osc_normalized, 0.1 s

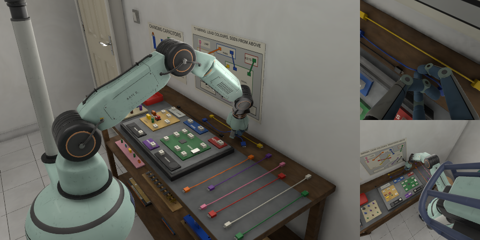R 654 64 25, 20 37 -91, 1 -93 -37, 12, tips 0 28 102, 7 -1 142, -7 -1 141. Base. Camera -118 -802 758, 43 76 -49, 84 -53 -8

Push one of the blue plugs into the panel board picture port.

[0.000, 0.000, 0.000, 0.000, 0.000, 0.000, 0.87, 0.000, 0.000, 0.000, 0.000, 0.000, 0.000, 0.000, 0.000, 0.000, 0.000, 0.000, 0.000]
